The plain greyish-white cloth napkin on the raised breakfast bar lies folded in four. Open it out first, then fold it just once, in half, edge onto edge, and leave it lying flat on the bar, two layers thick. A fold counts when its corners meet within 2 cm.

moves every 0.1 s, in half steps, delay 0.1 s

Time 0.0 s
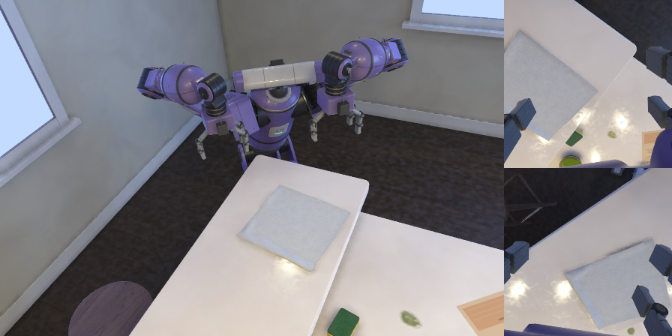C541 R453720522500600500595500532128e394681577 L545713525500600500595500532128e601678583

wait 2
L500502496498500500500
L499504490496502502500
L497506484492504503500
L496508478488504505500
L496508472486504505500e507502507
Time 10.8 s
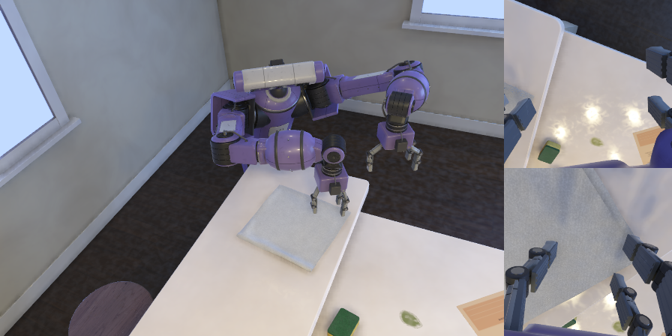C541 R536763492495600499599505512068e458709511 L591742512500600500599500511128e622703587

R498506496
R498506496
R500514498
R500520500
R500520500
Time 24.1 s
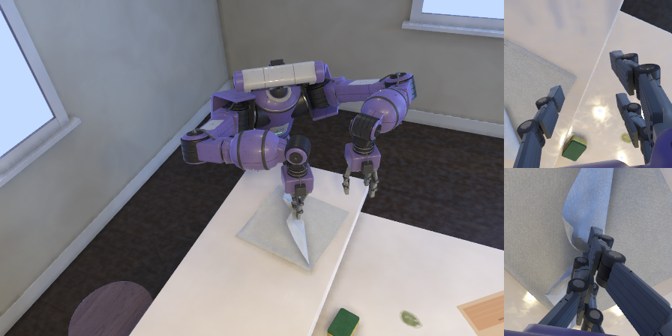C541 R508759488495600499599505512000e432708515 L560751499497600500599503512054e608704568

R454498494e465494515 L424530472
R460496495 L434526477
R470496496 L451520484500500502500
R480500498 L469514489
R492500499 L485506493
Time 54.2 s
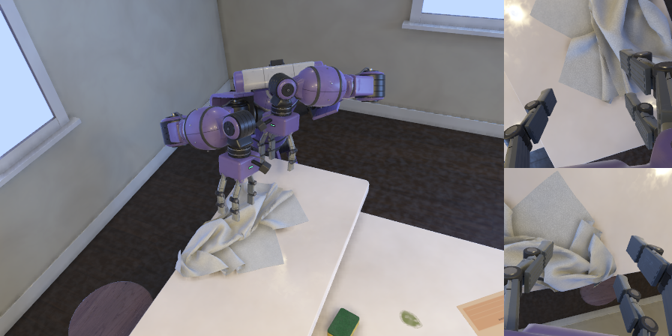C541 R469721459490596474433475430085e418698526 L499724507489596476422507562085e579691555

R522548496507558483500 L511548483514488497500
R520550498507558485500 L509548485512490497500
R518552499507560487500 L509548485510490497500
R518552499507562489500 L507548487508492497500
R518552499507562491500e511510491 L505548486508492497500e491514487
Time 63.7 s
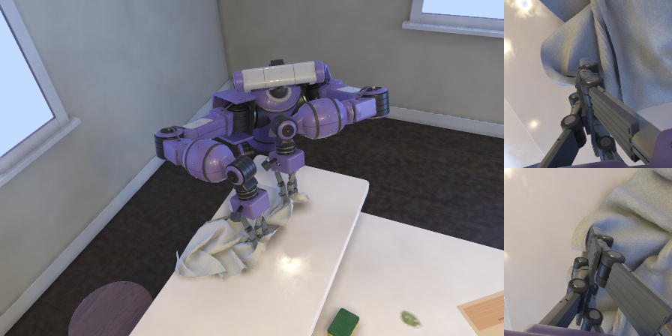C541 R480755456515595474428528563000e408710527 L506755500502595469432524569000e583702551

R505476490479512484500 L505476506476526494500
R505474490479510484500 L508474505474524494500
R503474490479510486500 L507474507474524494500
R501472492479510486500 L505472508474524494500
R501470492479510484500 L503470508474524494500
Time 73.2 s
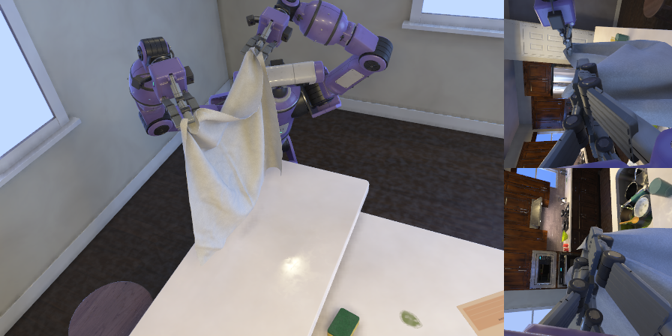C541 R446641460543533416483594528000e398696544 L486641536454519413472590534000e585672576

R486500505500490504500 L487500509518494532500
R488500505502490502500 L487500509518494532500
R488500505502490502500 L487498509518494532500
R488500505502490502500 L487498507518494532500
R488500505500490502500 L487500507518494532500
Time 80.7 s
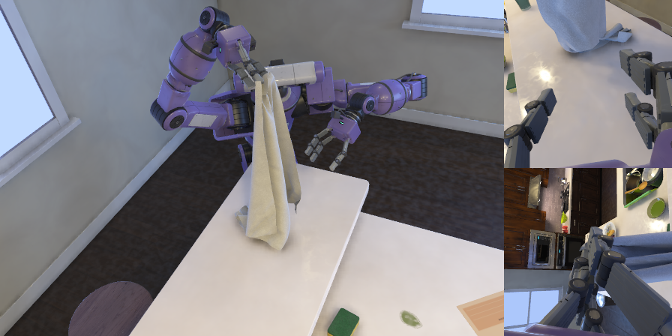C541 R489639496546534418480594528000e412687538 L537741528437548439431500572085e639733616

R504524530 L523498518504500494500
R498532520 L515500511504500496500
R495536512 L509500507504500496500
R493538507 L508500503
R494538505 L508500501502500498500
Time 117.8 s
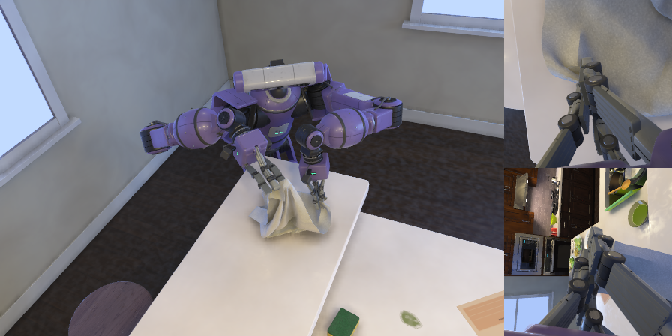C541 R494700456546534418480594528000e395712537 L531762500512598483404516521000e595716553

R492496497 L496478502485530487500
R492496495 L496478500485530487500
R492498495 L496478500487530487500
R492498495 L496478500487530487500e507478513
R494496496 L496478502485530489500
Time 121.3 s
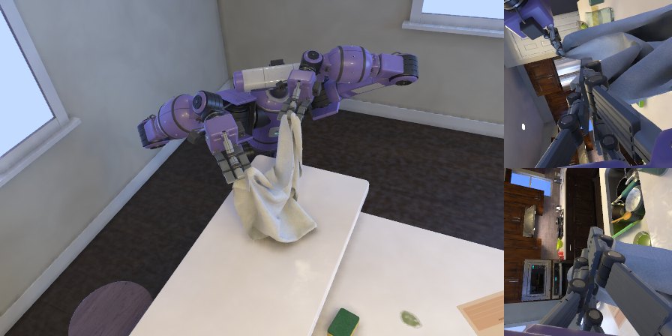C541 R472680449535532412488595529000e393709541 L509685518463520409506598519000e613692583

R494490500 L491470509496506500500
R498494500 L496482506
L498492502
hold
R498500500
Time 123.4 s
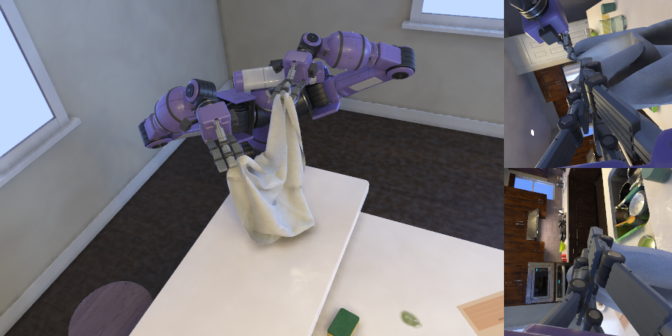C541 R468669450534531411489595529000e396707539 L505669522459518411507598516000e610686584

R483440509 L485438513e476468504
R479440510 L481440515498502500500e475468506
R473444514 L476446518e470474494
R469450516 L470452522e462482475
R463458517 L464458523e458480477
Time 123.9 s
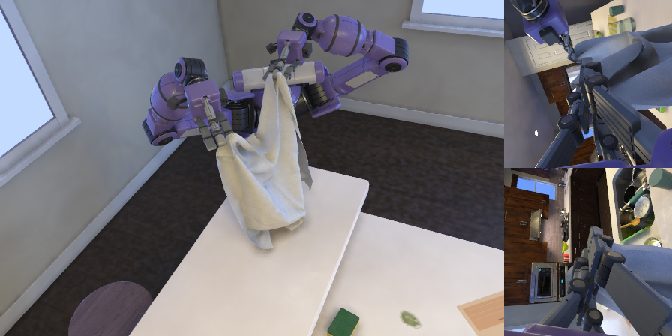C541 R463653453534531411489595529000e401702537 L501653526458518411508598516000e603679584

R456464521 L458462525e454480476
R450468524 L453468530500502502500e450480474
R448472528 L449474532e446482472
R452480526 L454480528498502500500e446484474
R456484521 L458484525e453486482
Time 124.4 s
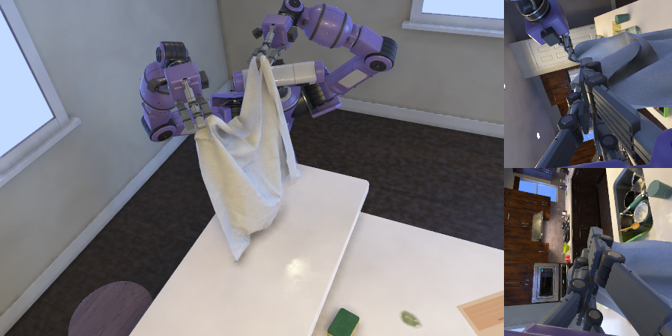C541 R450643460534530411489595528000e399699540 L488643534457518412507598516000e587672576

R465486515 L466486519e457488485
R473488514 L473488516e461496481
R481492511 L481492511e473498486
R487496507 L489496507
R496496504 L496496504
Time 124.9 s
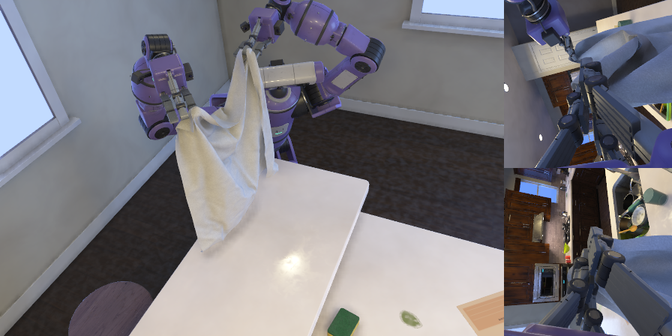C541 R442640464534531411489595529000e397699542 L481640538457517412508599515000e578671573

L500498502
L500500500
hold
hold
hold
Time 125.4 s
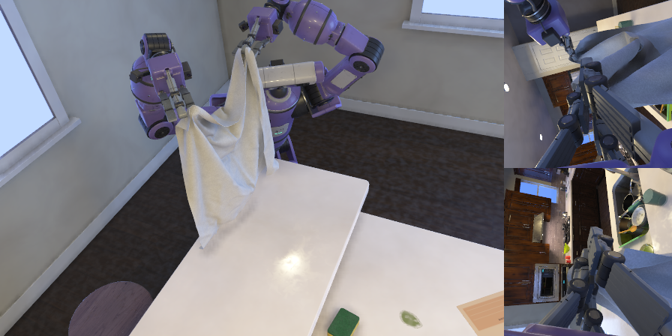C541 R442640464533530411489595529000e397698542 L480640539456517412508599515000e578670573

R517514491 L519514493500496500500
R535528483 L537528485500490500500
R550538476 L552538476502484500500
R554544472 L558544475502482500500
R559550469 L564550473500478500500
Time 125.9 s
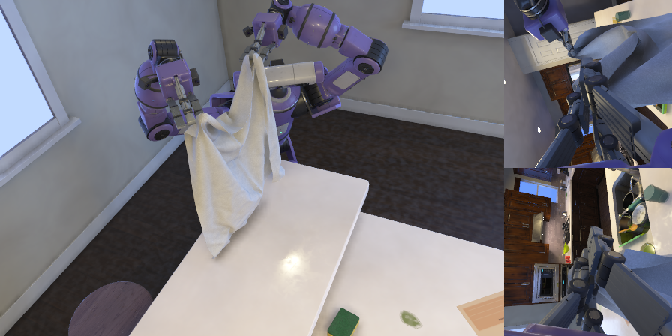C541 R448645461533530411489595528000e397700541 L487645536463517409506599516000e582673573

R565556467e503510490 L569554471500474500500
R569558467e505510488 L573558472500474500500
R567558467e509510485 L573560472502472500500
R567560467 L573558472502472500500
R565560467 L571558472502472498500
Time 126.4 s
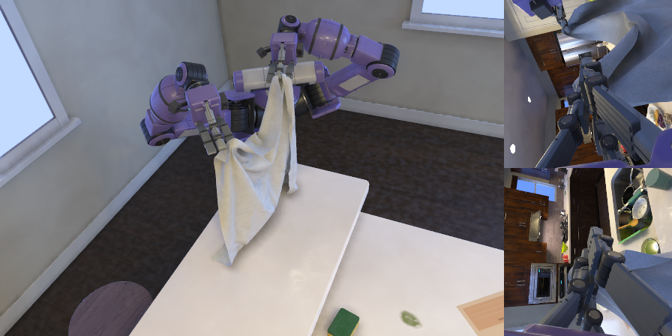C541 R466660452533531411489595529000e398704538 L505660528484517403502599517000e593679574

R563562467 L568562473502472498500
R563564467 L566564475504472500500
R561566469 L566568475506474502500
R559568471 L564568475506474500500e525512512
R557570470 L562570477506476500500e522504520
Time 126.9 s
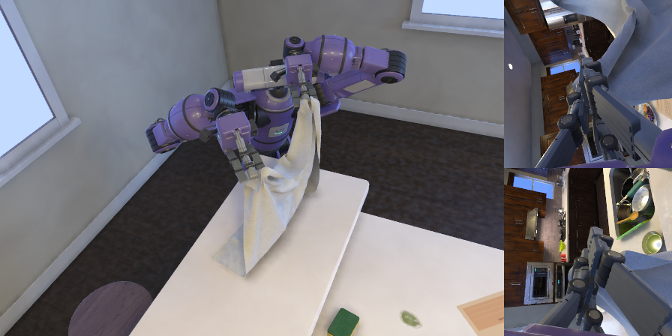C541 R483677443533530411489595529000e403708532 L524677521509519402497598519000e600685574

R556570472 L560570481506476502500e519508514
R556570472 L560572481508476503500e517506513
R557574470 L562572479508476501500e517508511
R557572470 L562570479508476501500e511506509
R554572472 L560572479508476503500e510508505
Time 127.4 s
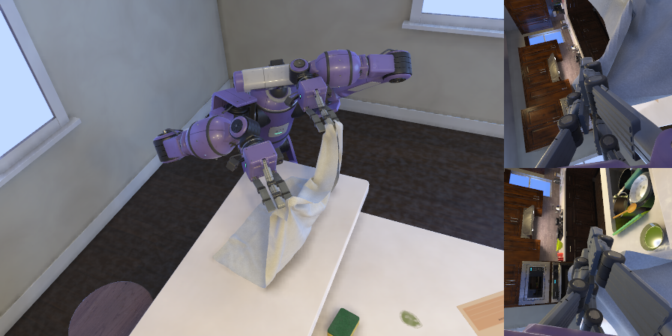C541 R498696434533530411489595529000e410713524 L541697514530524408491597523000e606687579

R554570472502500500500e536520473 L560570479506476502500e510512499
R555570470e540520473 L562572479508476503500e508508501
R557570470502500500500e544524471 L562570479508476505500e508512499
R557574470504500502500e550528472 L562570481507476507500e510520495
R557570470506502502500e554528472 L562572479509476507500e508512499
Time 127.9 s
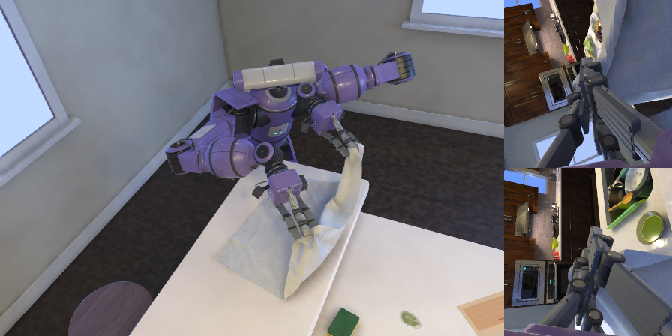C541 R514716426533532411489595530000e420720516 L558716508549531419483595526000e609690579

R557570470506502502500e558526475 L562570479509478507500e506512498
R557570470506502502500e560524477 L560568479509478509500
R557570470508502503500 L560570479507478509500
R557570468508500503500 L562570479507478509500e506516495
R557570468508500503500 L562570479509478509500e502510496
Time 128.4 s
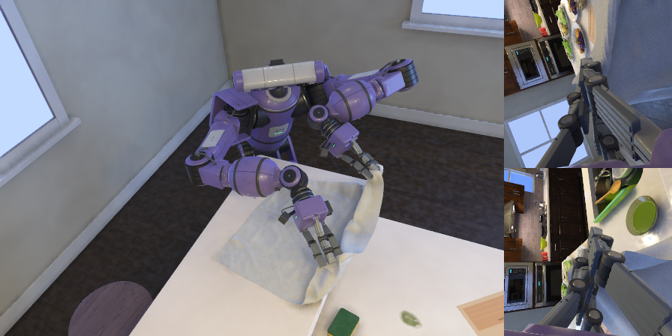C541 R529735417531539413487592536000e437727509 L575736502563541434470591528000e612696577

R554568472508502503500 L558564481509478509500e505520490
R552566474508502503500 L554564482507480509500e507532487
R544552477506502502500 L547554484505484506500e507526491
R535544483 L539546487505486506500
R523528488502500500500 L525528490504490504500
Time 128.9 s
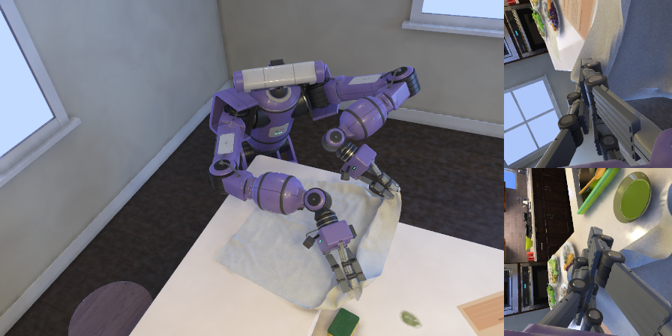C541 R543754409529546416485589543000e455734506 L590754497571550451458586528000e613702574

R513520491 L514518495502494502500
R506508496 L506508498
hold
hold
hold
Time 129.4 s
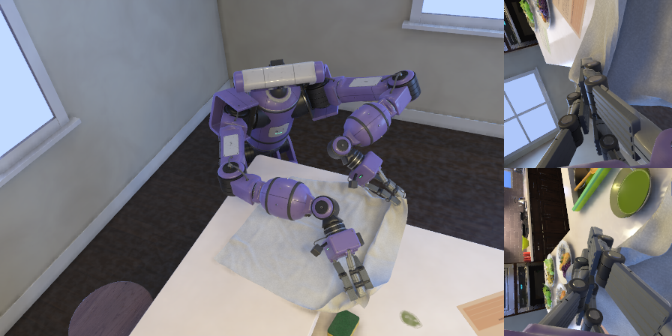C541 R547758407529547416485588544000e460736506 L594758495573553456455585527000e613705573

hold
R500500498
hold
hold
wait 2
R497480508498498500500 L494480500496502496500
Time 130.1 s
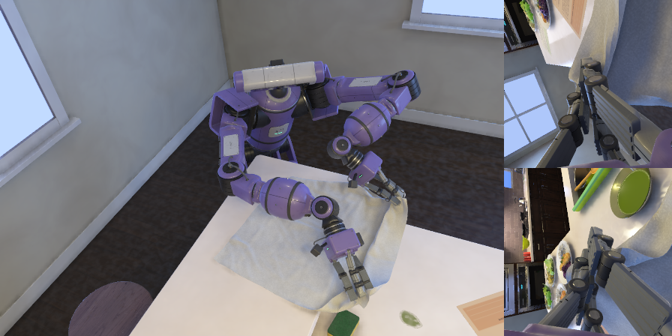C541 R547758407529547416485589544000e460736506 L594758495572553456455585527000e613705573

R493458513494496498500 L486458501493502489500
R489442517490492495500 L478444502491502485500
R488440519490490495500 L476438502491504483500e474462496
R486432519490490495500 L474430502489504483500e466444501
R486422521490490495500e457468507 L472422504489504483500e468448503
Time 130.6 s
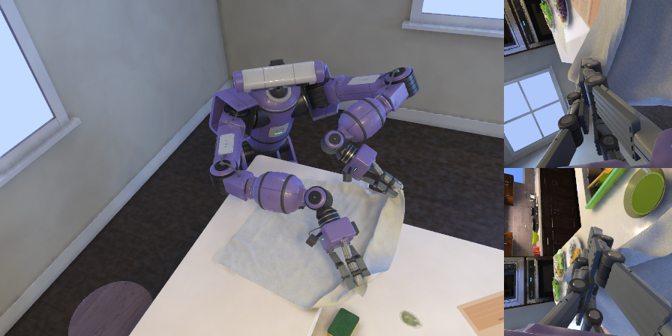C541 R545747411534541415485591538000e453733506 L590747495576543451464590523000e610699573

R480418522490490495500e457466509 L469418508489504483500e474460504
R478416524490488497500e455466510 L467416509491504485500
R478418524492488497500 L467416509493502489500
R476418522494490498500 L467416509495502492500
R474418520496490498500 L467418509496504494500
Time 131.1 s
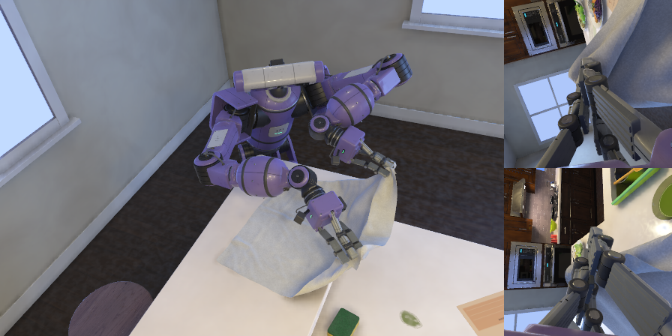C541 R540725417544532416485595528000e441725509 L582725497579527445478596515000e603687575

R474416520496488498500 L465418511496504496500
R472418520496488496500e469464516 L465418513496502496500
R470418520496490496500 L465418513496502496500e473462516
R470418520498490498500 L467418513496502496500
R474416520496488498500 L469418512496504496500
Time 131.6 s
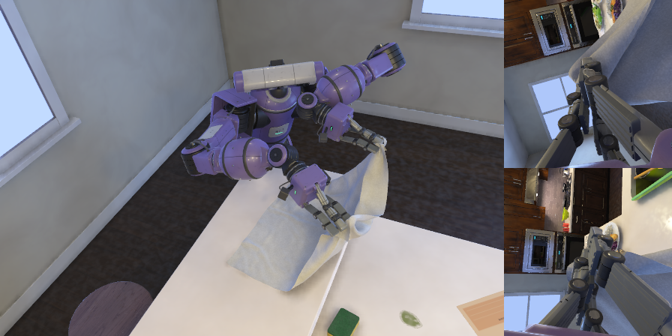C541 R532700423554527420485596523000e431714514 L571700501578521441483598513000e595676579

R476422518496490498500 L471422510498504496500
R481422516498492498500 L475422508498504496500
R483422513498492498500 L479422508
R485424511498494500500 L483424507498502498500
R489426509498494500500 L488426505498502498500
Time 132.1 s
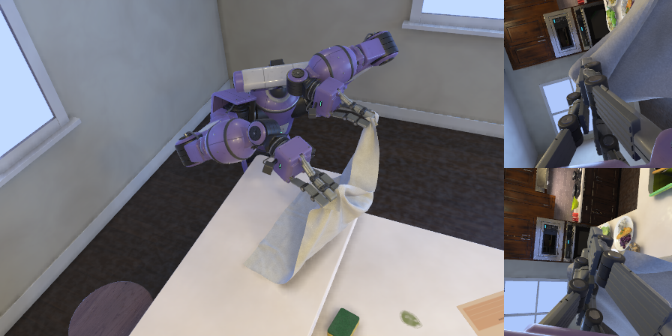C541 R527681428560524424485597519000e430709516 L565680504577519439486598512000e591670583

R492428505498496498500 L490428503498504498500
R494430504498496498500 L492428503
R496430506498496498500 L494430504498502500500e487488507
R494428505 L496428504498504500500e490494501
R494430504498498500500 L496430502e488496497
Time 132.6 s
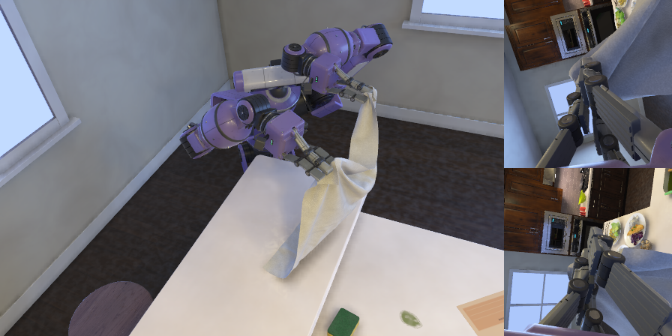C541 R524661430564523427485597517000e436702517 L562660505576518437486598511000e587665586

R496436504498496500500 L496436502e486496495
R496442504498496498500 L494444502498502498500e486496495
R496452504498498498500 L496454502e488498495
R496462502 L496462502e490498495
R498474502 L498474500500502500500e492498497
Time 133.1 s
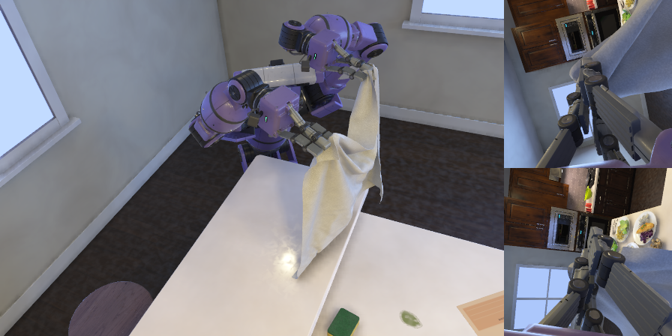C541 R523643431567521429485598516000e446691520 L561643505574517436487598511000e582664585

R498482502498500500500 L500484500e496498498
R500492500 L500492500
hold
hold
hold
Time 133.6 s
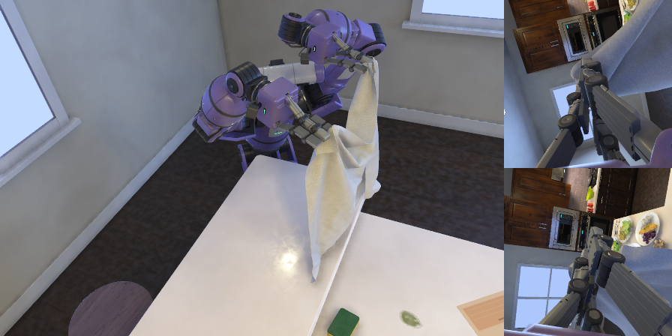C541 R523640431567521429485598515000e448690521 L561640505574518435487598512000e582664584

hold
hold
hold
hold
hold
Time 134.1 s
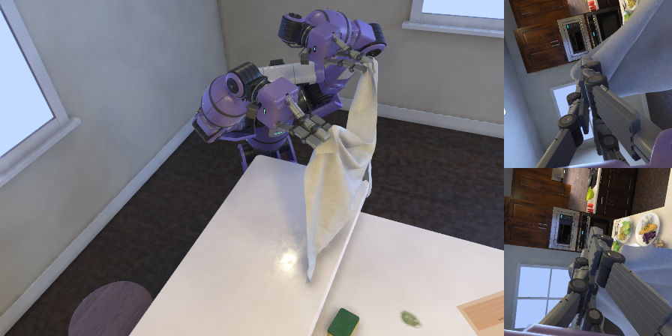C541 R523640431567521429486598515000e447690521 L561640505574517435487598512000e582664584

hold
hold
hold
hold
hold
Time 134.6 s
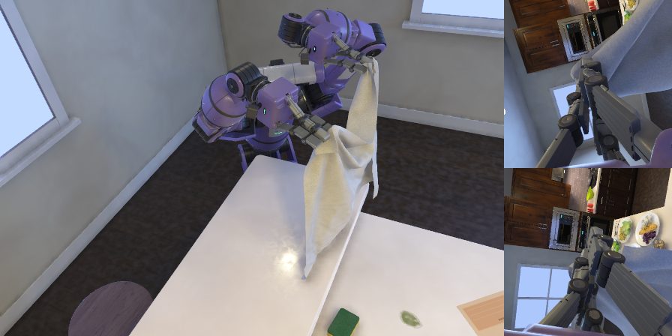C541 R523640431567521429486598515000e447690520 L561640505574517435487598512000e582664584

hold
hold
hold
hold
hold
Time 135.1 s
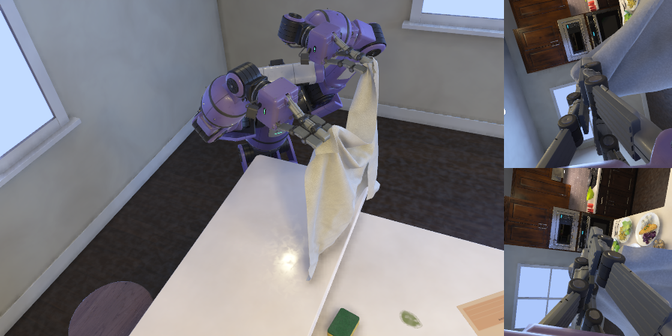C541 R523640431567521429486598515000e447690520 L561640505574517435487598512000e582664584

hold
hold
hold
hold
hold
